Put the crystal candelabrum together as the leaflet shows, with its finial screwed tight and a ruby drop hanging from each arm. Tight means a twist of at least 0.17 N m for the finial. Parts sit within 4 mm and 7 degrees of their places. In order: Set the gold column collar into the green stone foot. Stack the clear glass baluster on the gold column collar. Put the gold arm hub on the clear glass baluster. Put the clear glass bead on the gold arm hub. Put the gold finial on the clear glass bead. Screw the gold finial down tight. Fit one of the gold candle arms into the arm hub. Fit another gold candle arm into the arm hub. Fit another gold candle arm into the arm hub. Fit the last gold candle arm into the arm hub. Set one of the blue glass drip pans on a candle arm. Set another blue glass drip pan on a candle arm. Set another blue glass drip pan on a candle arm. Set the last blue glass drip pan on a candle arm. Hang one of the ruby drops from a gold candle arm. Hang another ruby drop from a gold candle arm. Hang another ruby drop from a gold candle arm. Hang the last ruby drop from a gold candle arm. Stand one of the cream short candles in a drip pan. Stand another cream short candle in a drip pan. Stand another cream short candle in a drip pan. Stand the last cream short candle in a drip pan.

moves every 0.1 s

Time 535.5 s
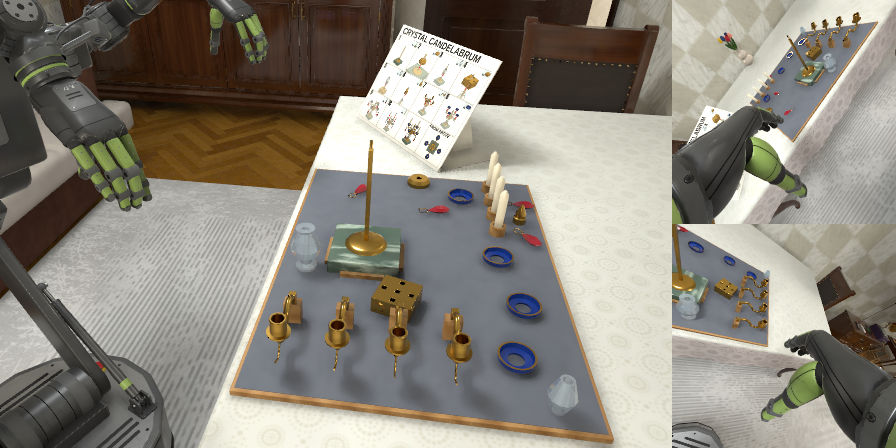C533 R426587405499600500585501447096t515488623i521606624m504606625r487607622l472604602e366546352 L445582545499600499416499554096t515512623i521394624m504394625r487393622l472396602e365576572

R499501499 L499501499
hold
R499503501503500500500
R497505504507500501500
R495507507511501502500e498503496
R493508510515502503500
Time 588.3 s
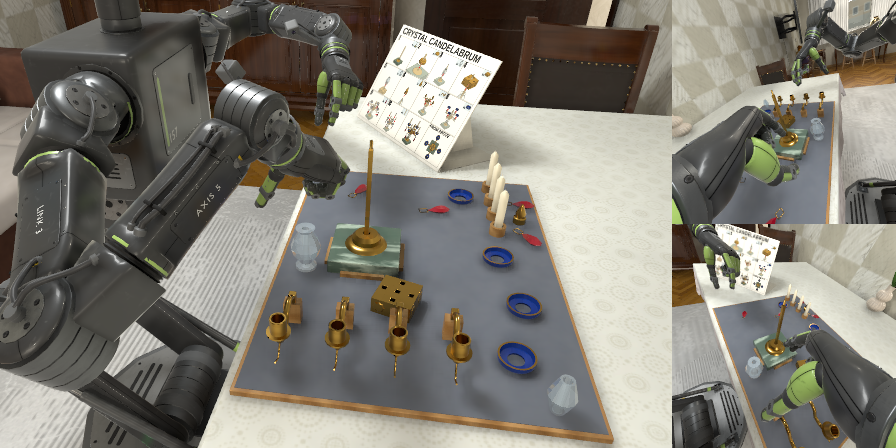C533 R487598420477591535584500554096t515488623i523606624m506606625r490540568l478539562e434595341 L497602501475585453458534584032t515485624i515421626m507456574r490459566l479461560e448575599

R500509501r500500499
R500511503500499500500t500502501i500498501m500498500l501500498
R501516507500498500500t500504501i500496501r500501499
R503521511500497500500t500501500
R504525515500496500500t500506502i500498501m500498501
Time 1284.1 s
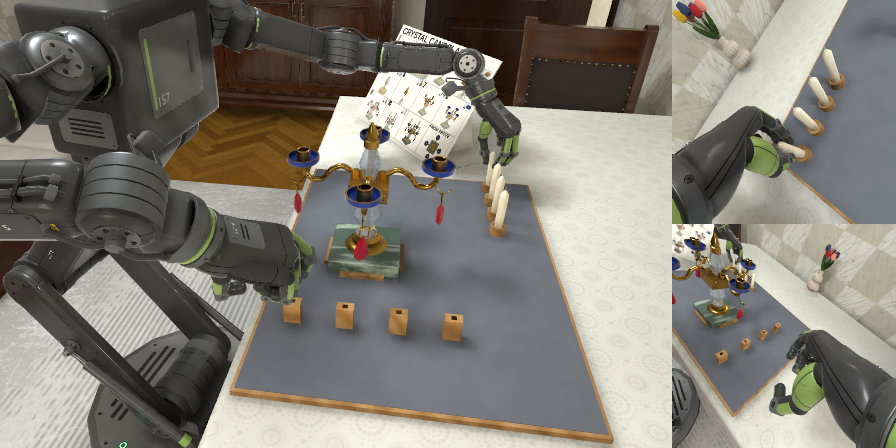C533 R481601367500596527595492530026t516518606i516575607m506543574r490540566l478539560e383560348 L592633519499600500427500569010t515468624i524442626m506442625r490460565l479461559e504586560

Lt501489497i499504498m500504498r500500497
Li499506498m500505498r500500497l501500497
Lr500500497
Lt500491498r500500497l500500498
Lr500500497l500500498
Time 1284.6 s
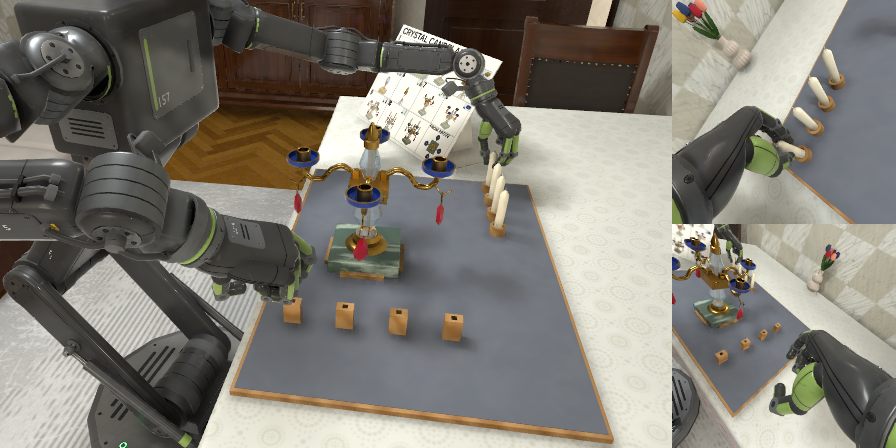C533 R481601367500596527595492530026t516518606i516575607m506543574r490540566l478539560e383560348 L591633519499600499427500569009t515467624i524442625m506443625r490460560l479461555e504586560

hold
Lr500499497l500499498
hold
hold
Lr500499499l500499499
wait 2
L500500500r499499499l500499499
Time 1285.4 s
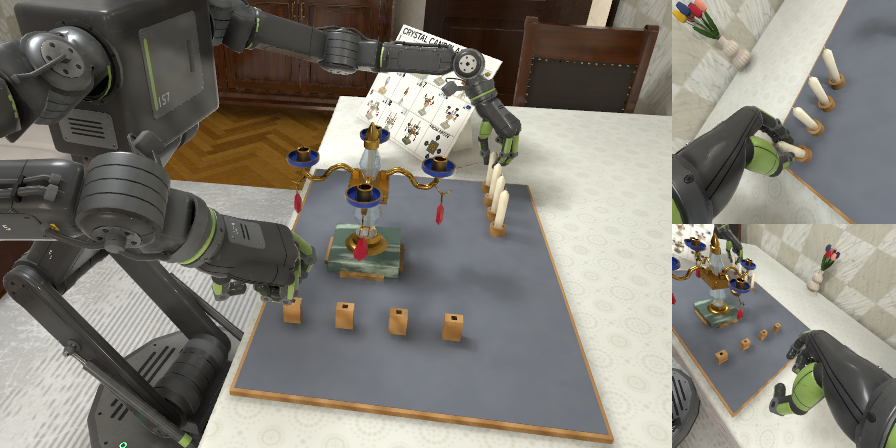C533 R481601367500596527595492530026t516518606i516575607m506543574r490540566l478539560e383560348 L592633519499600500427500569009t515467624i524442625m506443625r490458557l479459552e504586560

L500498500
L499495500
L499493501
L499491501
L499490501
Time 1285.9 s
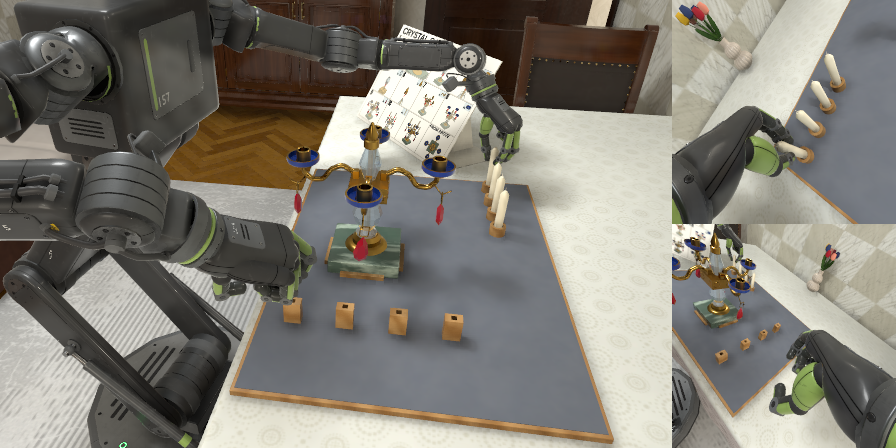C533 R481601367500596527595492530026t516518606i516575607m506543574r490540566l478539560e383560348 L592630519499600500428500569009t515467624i524442625m506443625r490458556l478458551e504585560

L499489501
L499489501
L500490501
L500491501
L499494500
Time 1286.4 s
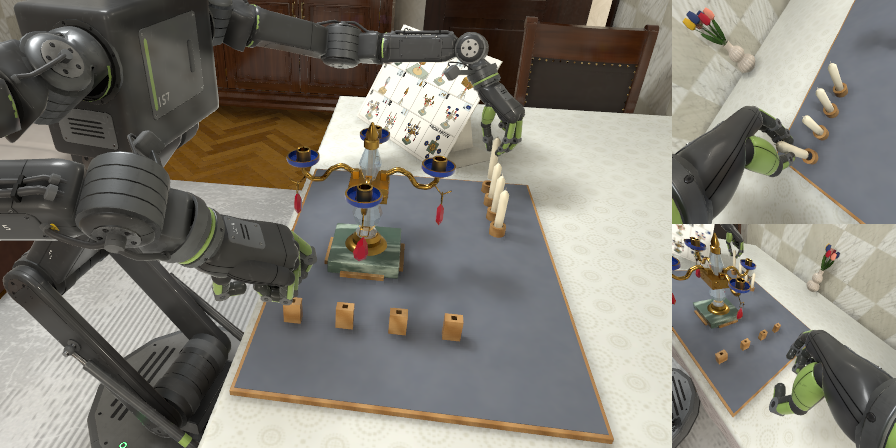C533 R481601367500596527595492530026t516518606i516575607m506543574r490540566l478539560e383560348 L592624519499600499427500569009t515467624i524442625m506443625r490458556l478458551e504583561

L499497500
hold
hold
hold
L499496501
L499490501
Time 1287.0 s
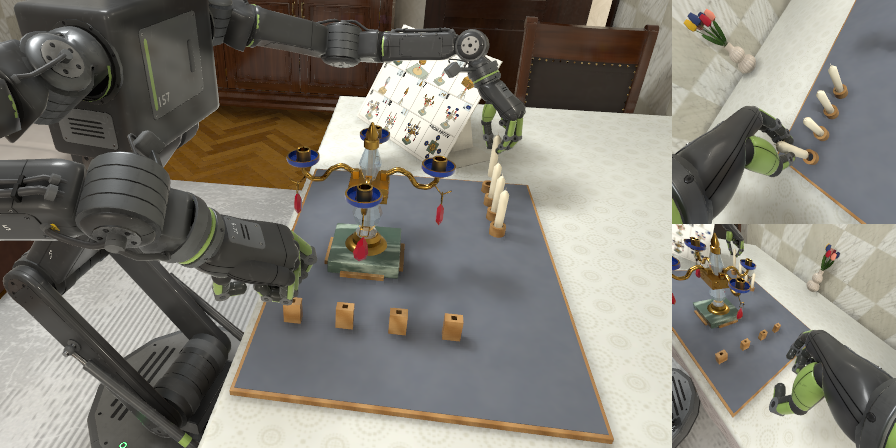C533 R481601367500596527595492530026t516518606i516575607m506543574r490540566l478539560e383560348 L592623519499600500428500569009t515467624i524442625m506443625r490458556l478458551e504582561

L499479501e503485503
L498470500
L497464497
L496462493
L494461487500501500500
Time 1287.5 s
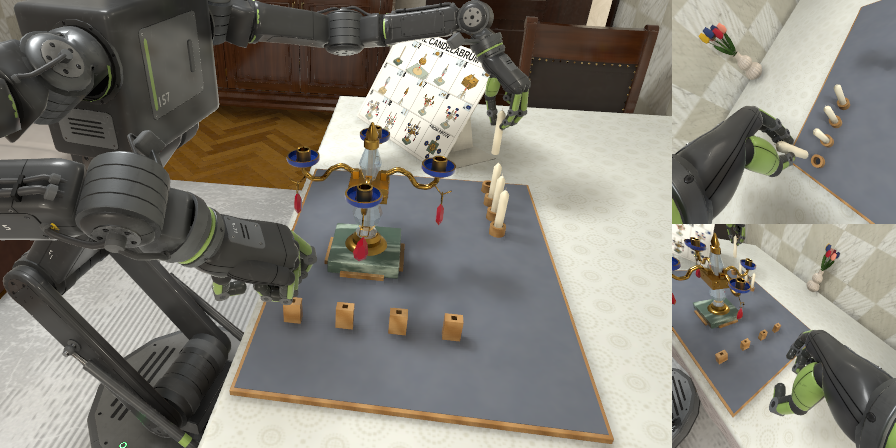C533 R481601367500596527595492530026t516518606i516575607m506543574r490540566l478539560e383560348 L591606518499600499427500569009t515467624i524442625m506443625r490458556l478458551e506575562

L492463481500502501500
L489466476500503501500
L487469472500503500500
L486470471500503500500
L486472471500504500500
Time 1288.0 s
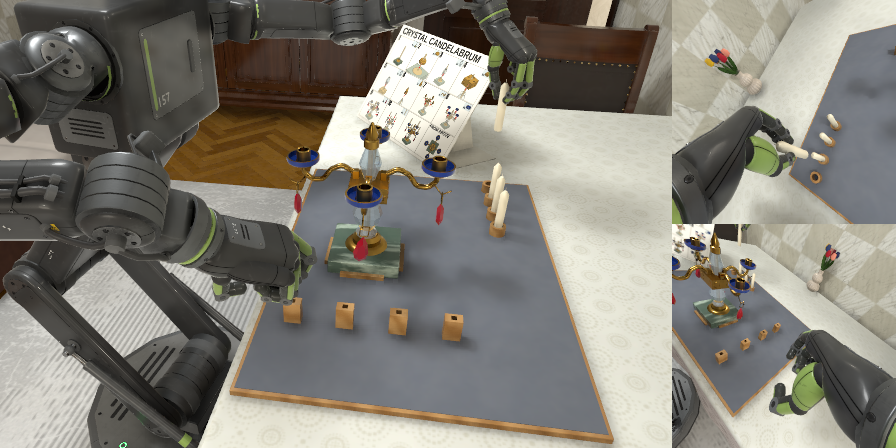C533 R481601367500596527595492530026t516518606i516575607m506543574r490540566l478539560e383560348 L585588504499600500431499572009t515467624i524443625m506443625r490458556l478458551e509568558

L485475470500504500500
L483478469500504500500e505485487
L481483467499504500500
L479488466499504500500
L477492464500505500500
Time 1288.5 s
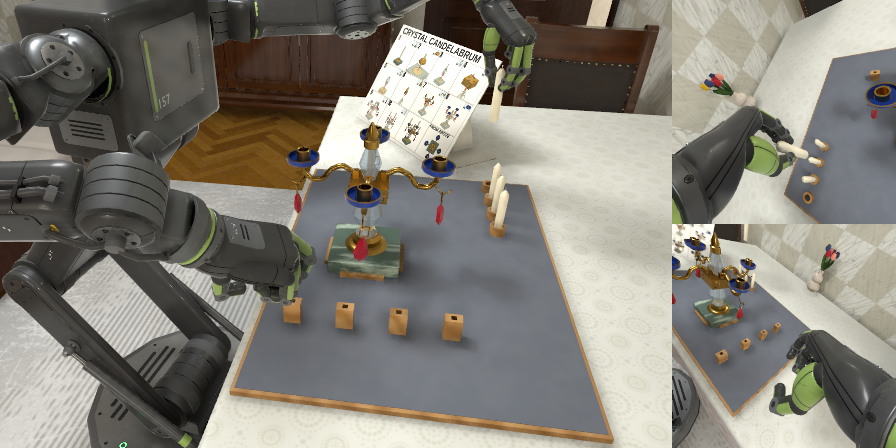C533 R481601367500596527595492530026t516518606i516575607m506543574r490540566l478539560e383561348 L576577486499600499437500577009t515467624i524443625m506443625r490458556l478458551e511563551

L477494463500505500500
L476495463500505500500
L476495463499505500500
L476495463499505500500
R499500502 L477494463500505500500e504489477
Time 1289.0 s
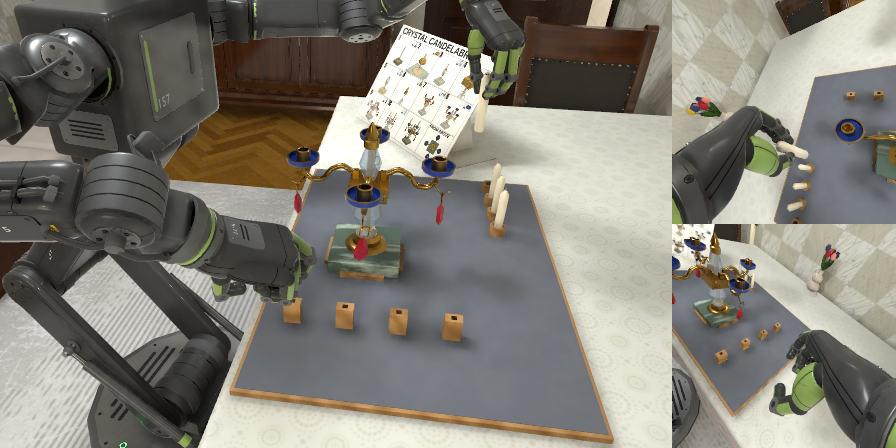C533 R481601367500596527595492530026t516518606i516575607m506543574r490540566l478539560e383561348 L564574466499600499444500583009t515467624i524443625m506443625r490458556l478458551e513563541

L476494463500505500500
L475496464500505500500
L473498467500505500500
L470497469499506500500
L468498471499506500500
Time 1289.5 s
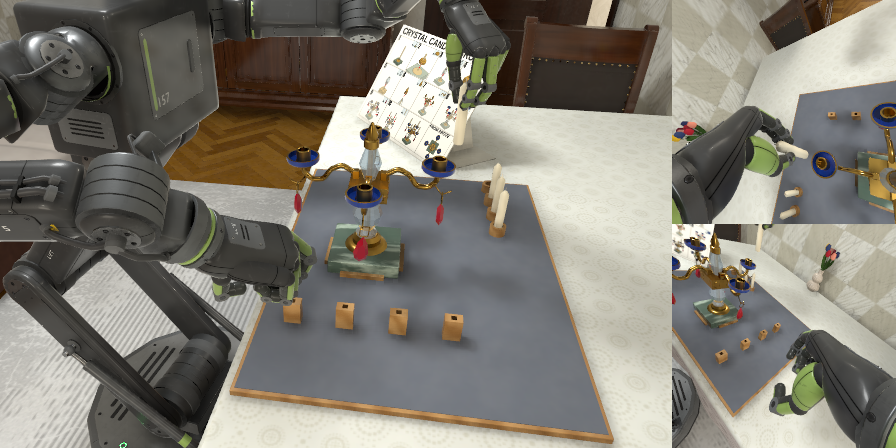C533 R481601367500596527595492530026t516518606i516575607m506543574r490540566l478539560e383560348 L550571446499600500453500588009t515467624i524443625m506443625r490458556l478458551e514560530

L468500472500506500500
L466501473500507500500
L464501475500507500500
L463502478500506501500t502490497r500499500e498495484
L463503481499506501500
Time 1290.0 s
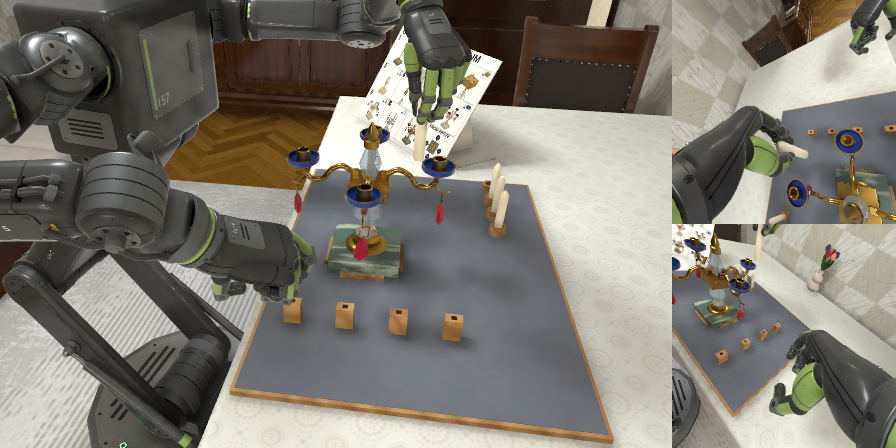C533 R481601367500596527595492530026t516518606i516575607m506543574r490540566l478539560e383560348 L531571431499600500463499593009t515467624i524443625m506443625r490458556l478458551e514560520

L463506485499505500500
L465509489500504500500
L470513494500504500500
L478514498
L486512500
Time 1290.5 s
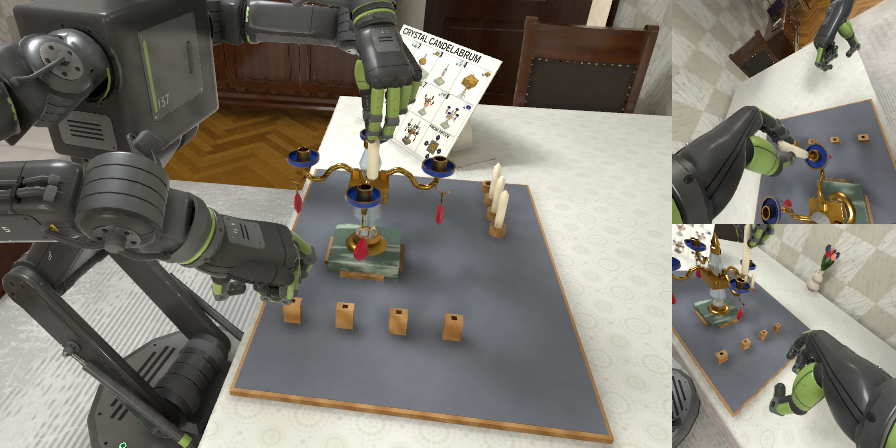C533 R481601367500596527595492530026t516518606i516575607m506543574r490540566l478539560e383561348 L514576425499600500471500596009t516467624i524442625m506443625r490457556l478458551e513563517

L492509501500501501500
L496505501
hold
hold
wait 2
Lt500491497
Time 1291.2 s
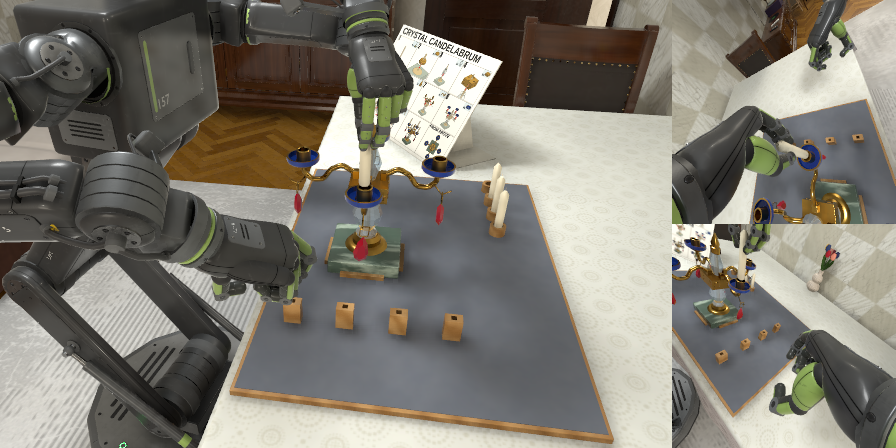C533 R481601367500596527595492530026t516518606i516575607m506543574r490540566l478539560e383561348 L512578425498600500471499596009t516467624i524442625m506443625r490457556l478458551e513565517

L499500502
hold
L499500502500500499500
hold
L500501502
hold
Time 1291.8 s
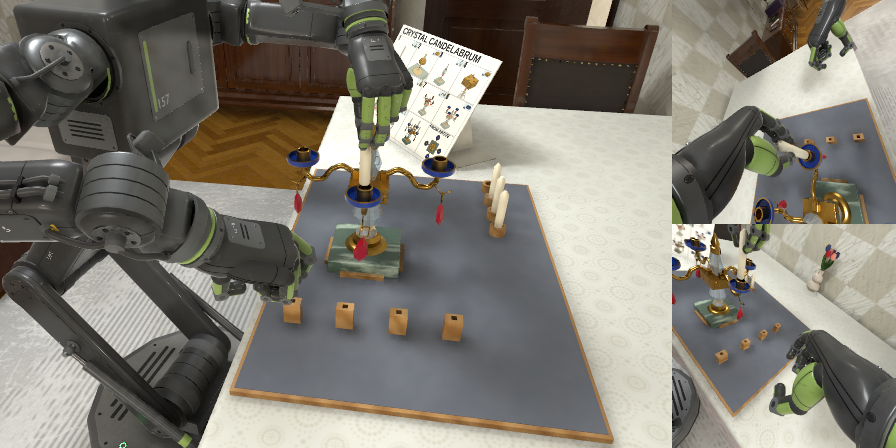C533 R481601367500596527595492530026t516518606i516575607m506543574r490540566l478539560e383561348 L513578425499600500472499596009t516467624i524442625m506443625r490457556l478458551e513565517

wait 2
L499502501
L500503502
L500504502
L500504502
L499504501
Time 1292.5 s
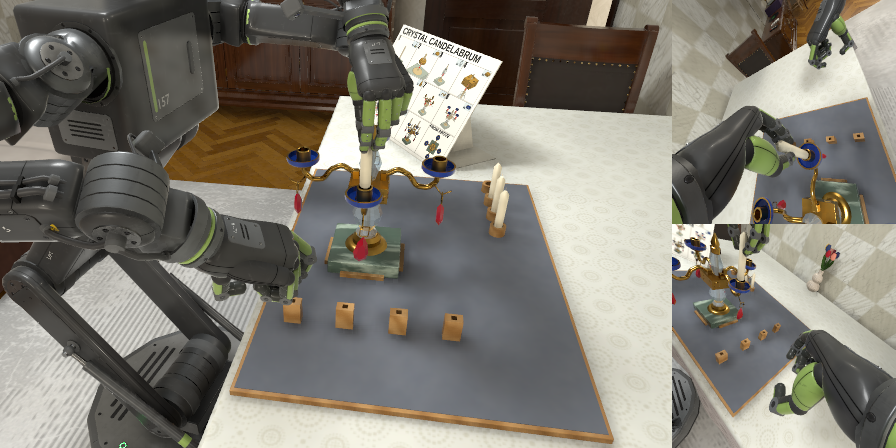C533 R481601367500596527595492530026t516518606i516575607m506543574r490540566l478539560e383561348 L513580426499600500471499596009t516467624i524442625m506443625r490457556l478458551e513566518

L499504501
L499504501
L499504502
L500503502
L500503502
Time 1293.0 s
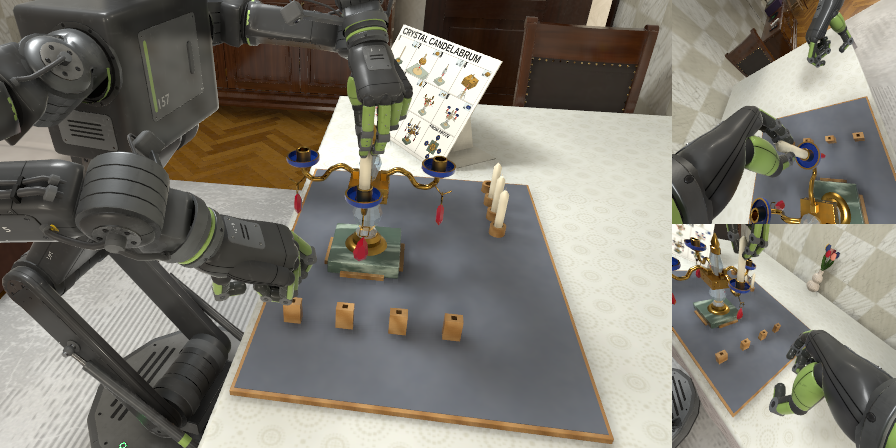C533 R481601367500596527595492530026t516518606i516575607m506543574r490540566l478539560e383561348 L513581425499600500471500596009t516467624i524442625m506443625r490457556l478458551e513567518

hold
L499502502
hold
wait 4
L499502501
L499504501
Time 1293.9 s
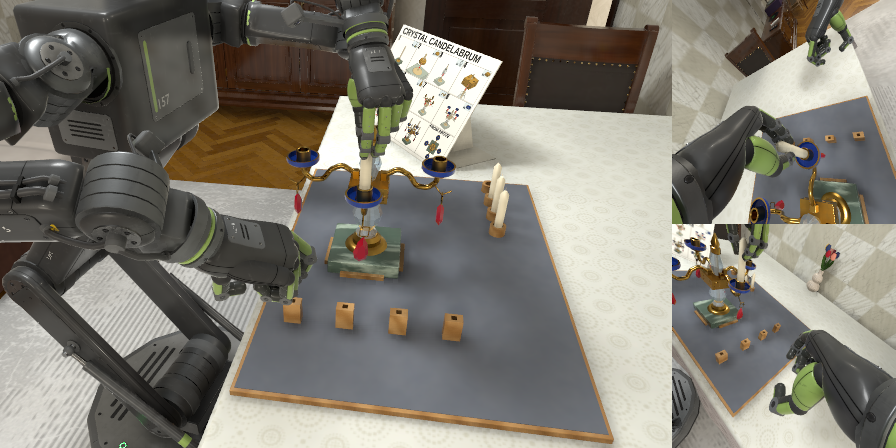C533 R481601367500596527595492530026t516518606i516575607m506543574r490540566l478539560e383561348 L513582426499600500471500596009t516467624i524442625m506443625r490457556l478458551e513567518

L499505501
L499505501
L499505502
L499505502
L499505502
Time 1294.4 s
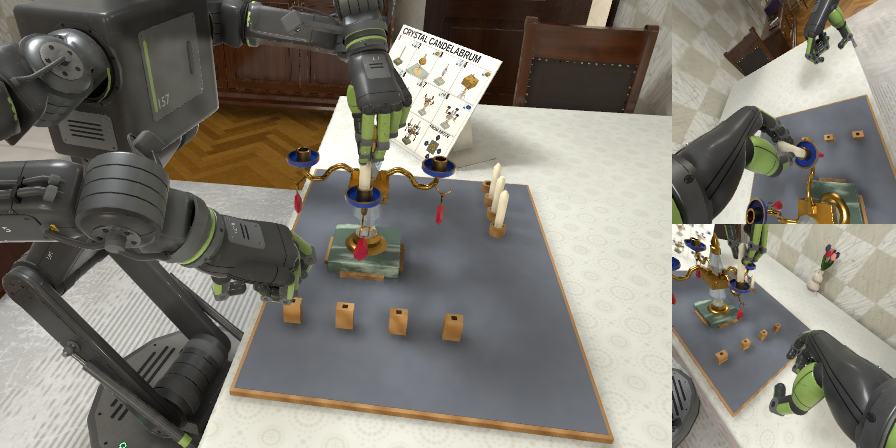C533 R481601367500596527595492530026t516518606i516575607m506543574r490540566l478539560e383561348 L513584426499600500472499596009t516467624i524442625m506443625r490457556l478458551e513569519

L499504501
L500503501
hold
hold
L499501502
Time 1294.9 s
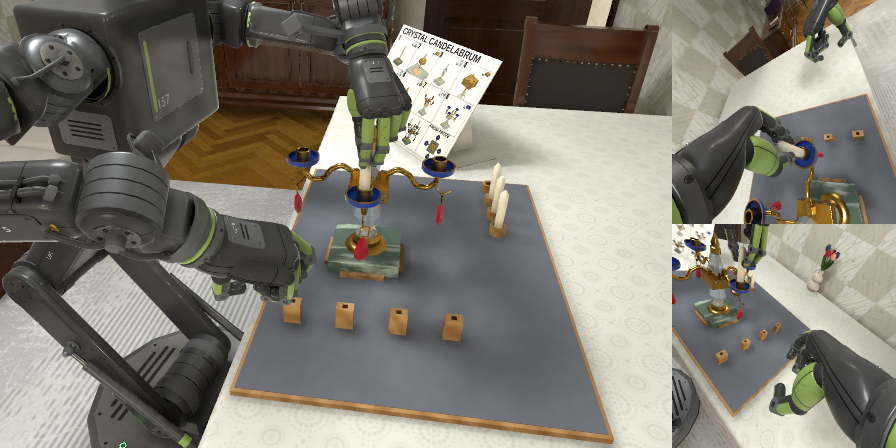C533 R481601367500596527595492530026t516518606i516575607m506543574r490540566l478539560e383561348 L513586426499600500472499596009t516467624i524442625m506443625r490457556l478458551e513570519

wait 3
L499502501
L499503501
hold
hold
L500503502
hold
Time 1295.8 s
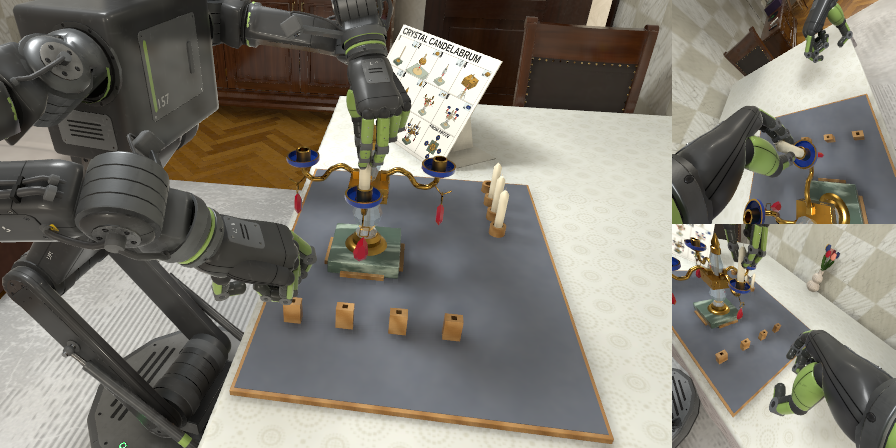C533 R481601367500596527595492530026t516518606i516575607m506543574r490540566l478539560e383561348 L513586425499600500472500596009t516467624i524442625m506443625r490457556l478458551e513570519

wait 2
L499502501t500496499i500503499m500502499
L499501501t500500501i500501500m500501500
Lt500502500i500498500m500498500
L499501502t500503500i500495500m500495500
Lt500510499i501487500m500487500r500501502l500501501
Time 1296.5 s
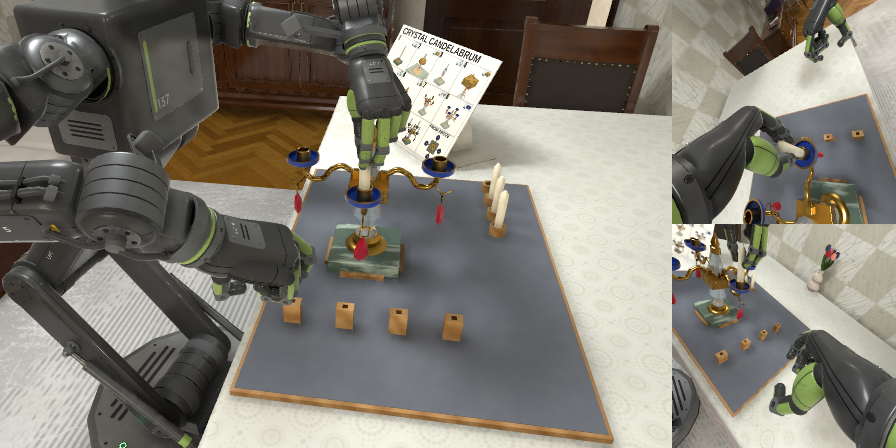C533 R481601367500596527595492530026t516518606i516575607m506543574r490540566l478539560e383561348 L513586425499600500471499596014t515469624i524440625m506441625r490457556l478458551e513570519

Lt500514500i500483500m500482500r500500504l501503503
Lt500510500i499488500m500488500r500501503l501502505
Li499495500r500502506
Ll500500502
Lr500501505l500500502
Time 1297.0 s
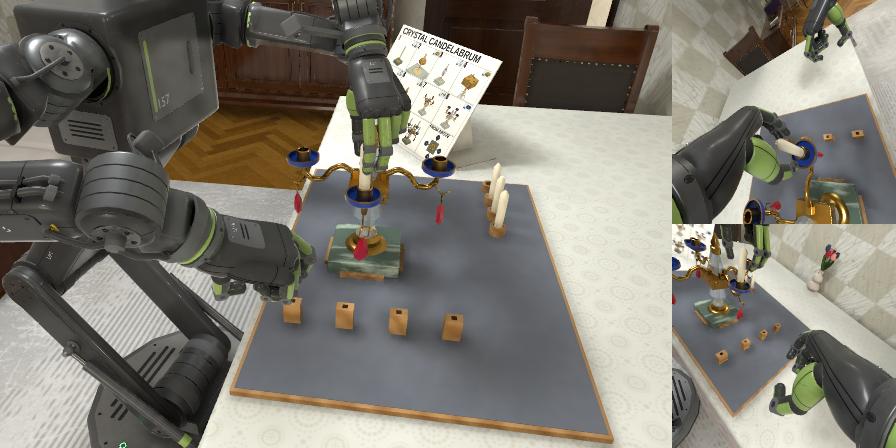C533 R481601367500596527595492530026t516518606i516575607m506543574r490540566l478539560e383561348 L513586426499600500471499596042t515482624i524424626m506425625r490460563l479461556e513570519

L499498501r500500502
L499494502r500500502l500500502
L499486502l500500502
L499479501
L499476501l501500501
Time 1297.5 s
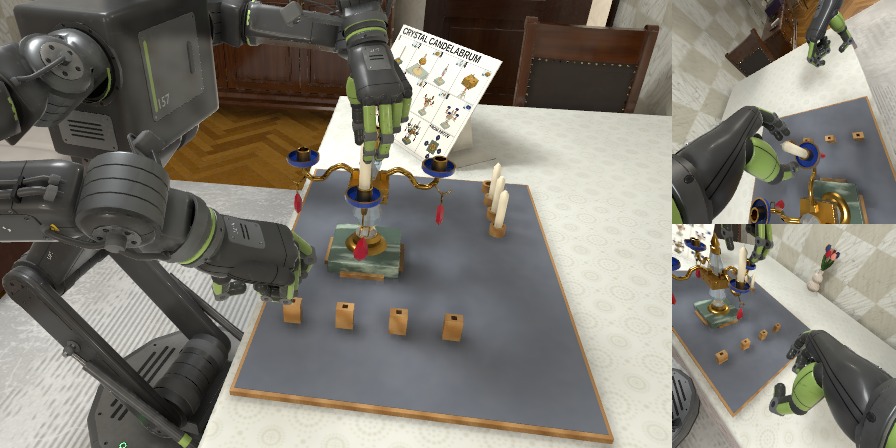C533 R481601367500596527595492530026t516518606i516575607m506543574r490540566l478539560e383561348 L512580426499600500471499596042t515482624i524424626m506425625r490460566l478461559e513566518

L500477501
L501483501e500481495
L500489501
hold
L499500502
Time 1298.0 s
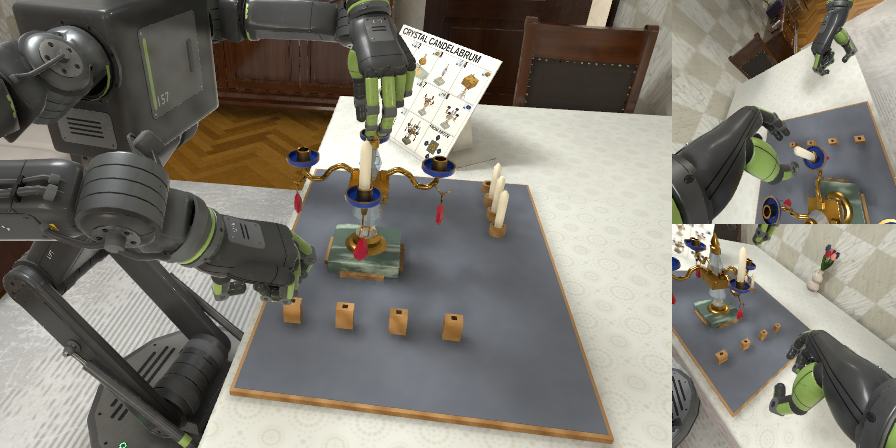C533 R481601367500596527595492530026t516518606i516575607m506543574r490540566l478539560e383560348 L513572425499600500471499596042t515482624i524424626m506425625r490460566l479461559e513560516

L499500501
hold
Re500506500 L500500502
L504500504500499500500
L509499506
L518497510500497500500
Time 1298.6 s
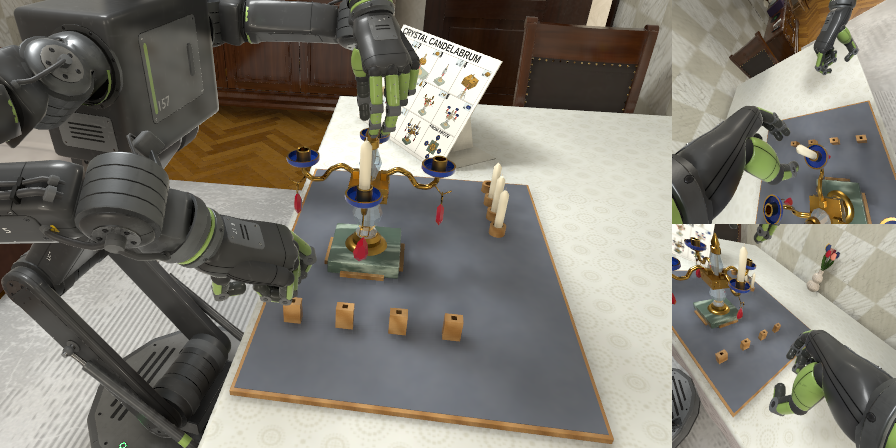C533 R481601367500596527595492530026t516518606i516575607m506543574r490540566l478539560e383562348 L515571426499600500471499596042t515482624i524424626m506425625r490460566l479461559e513561517

L527498515500496500500
L534497520500495500500
L537498524500494500500
L536502529499494500500
L534506533499494500500
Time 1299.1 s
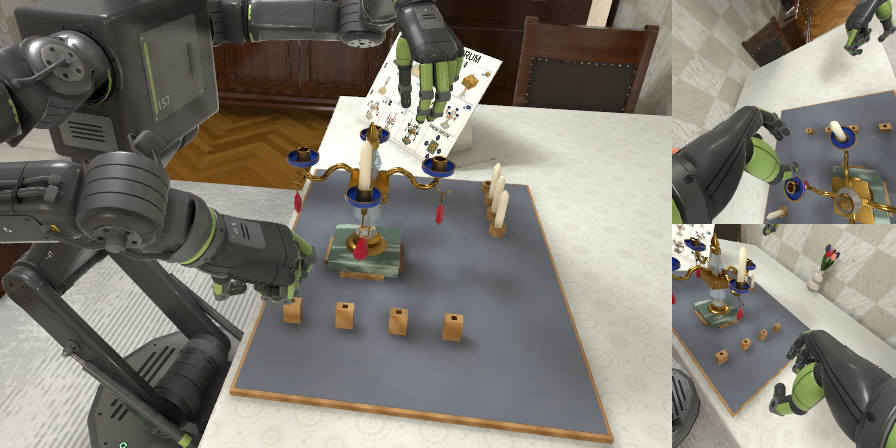C533 R481601367500596527595492530026t516518606i516575607m506543574r490540566l478539560e383562348 L533570437498600500462499592042t515482624i524424626m506425625r490460566l479461559e514561525

L532510536500494500500
L530511536500495499500
L529512535500495499500
L528511535500494500500
L529513535500494500500
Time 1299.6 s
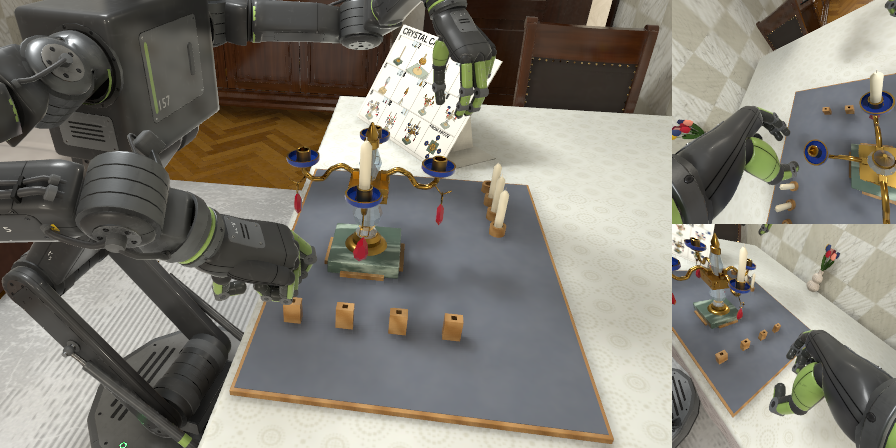C533 R481601367500596527595492530026t516518606i516575607m506543574r490540566l478539560e383561348 L550576455498600499452500588042t515482624i524424626m506425625r490460566l479461559e514566539

L529514536500494500500e497500521
L529514536500494500500
L529514536500494500500
L528515535500494500500
L527517534500494499500
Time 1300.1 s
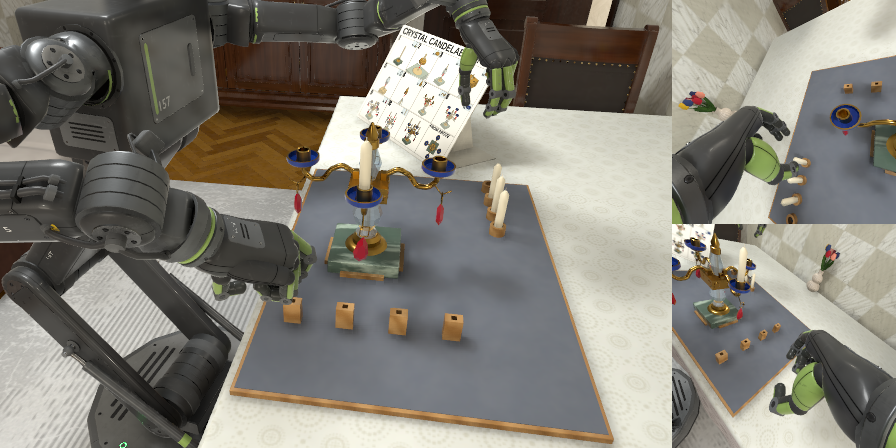C533 R481601367500596527595492530026t516518606i516575607m506543574r490540566l478539560e383562348 L566583474498600499443499582042t515482624i524424626m506425625r490460566l479461559e512569549

L526520533500494499500
L525523532500494500500
L524525532500494500500
L523528532500494499500
L522529531500494499500
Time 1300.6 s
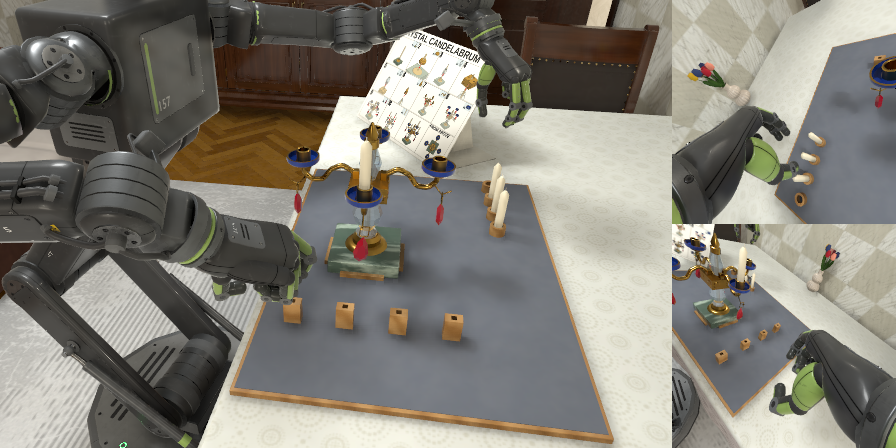C533 R481601367500596527595492530026t516518606i516575607m506543574r490540566l478539560e383562348 L580595491499600499434500575042t515482624i524424626m506425625r490460566l479461559e509574555

L520530530501494500500
L517531527501495500500
L514533522500496499500
L509534515500497499500e497507502
L505532509
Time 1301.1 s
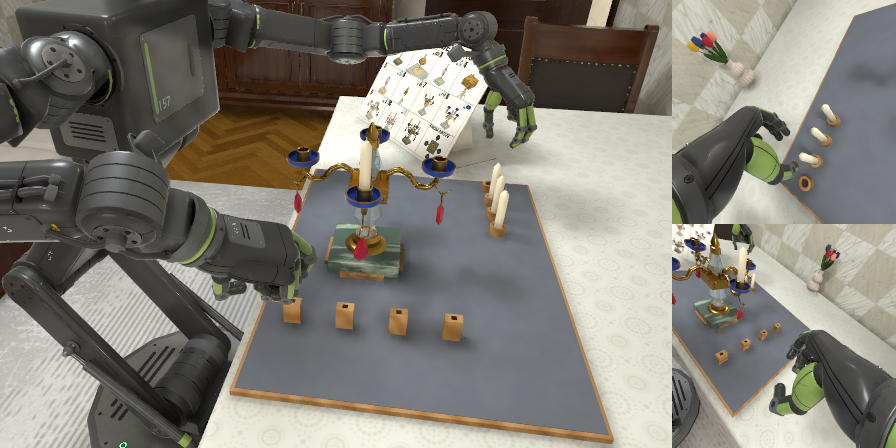C533 R481601367500596527595492530026t516518606i516575607m506543574r490540566l478539560e383561348 L589613504499600500428499569042t515482624i524424626m506425625r490460566l479461559e507579557

L502523505
L500516502
L499507501
hold
hold
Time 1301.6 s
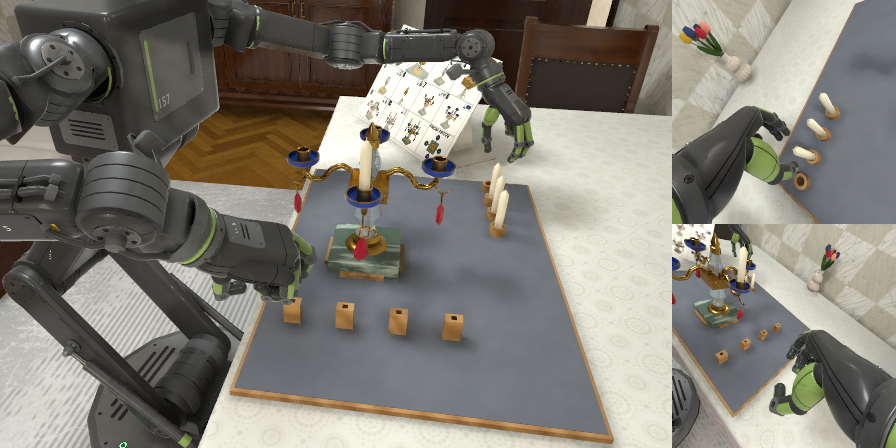C533 R481601367500596527595492530026t516518606i516575607m506543574r490540566l478539560e383561348 L590620505499600500428499569042t515482624i524425626m506425625r490460566l479461559e507582557

hold
hold
hold
L499500500
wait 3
L499503500
L499506500
L500511501
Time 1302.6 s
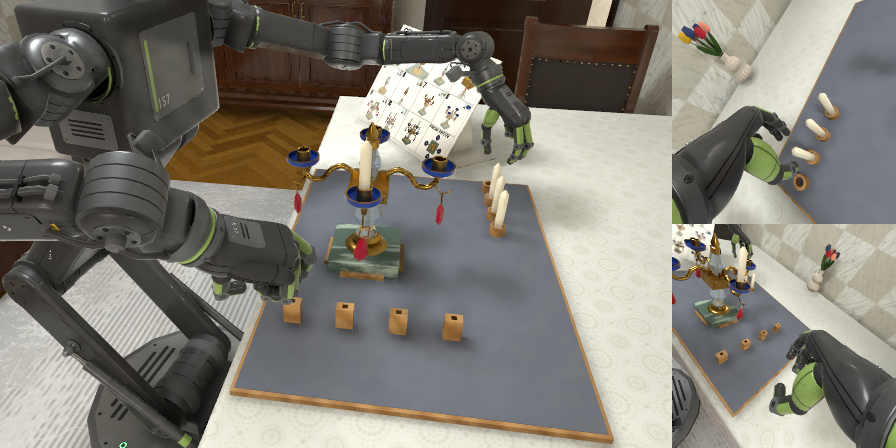C533 R481601367500596527595492530026t516518606i516575607m506543574r490540566l478539560e383561348 L590621504499600500428500569042t515482624i524424626m506425625r490460566l479461559e507582557

L500515501
L499518501
L499520501
L499519501
L498517500
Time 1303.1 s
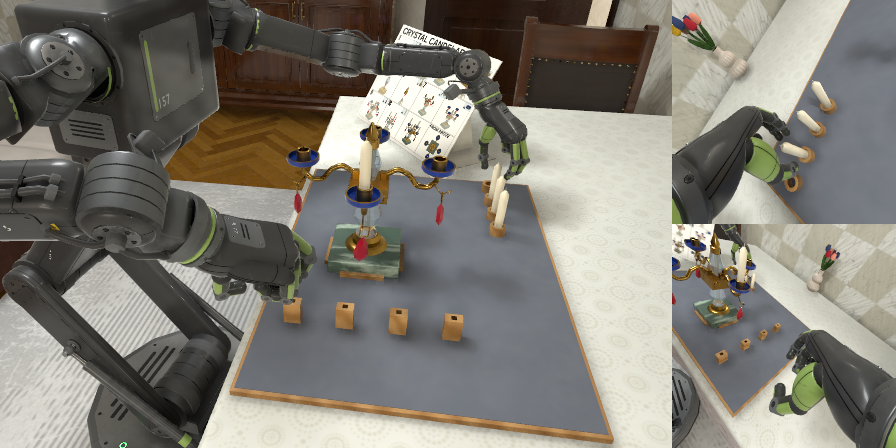C533 R481601367500596527595492530026t516518606i516575607m506543574r490540566l478539560e383561348 L589631504499600500428499569042t515482624i524425626m506425625r490460566l479461559e506586555

L499512500
L499507500
L499504500
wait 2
L500500501
hold
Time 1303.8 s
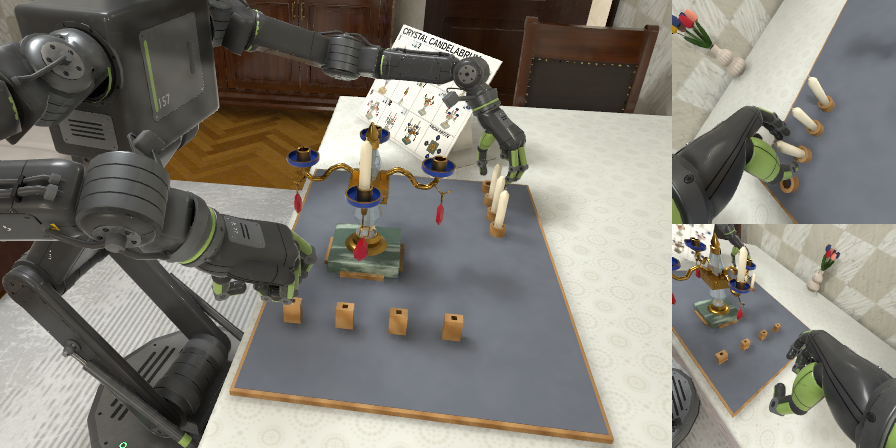C533 R481601367500596527595492530026t516518606i516575607m506543574r490540566l478539560e383561348 L589633504499600500428499569042t515482624i524425626m506425625r490460566l479461559e505588555

hold
Lt500495500i500506500m500505500
hold
Li500506500m500505500
Lt500496500i500506500m500505500
Li500506500m500505500
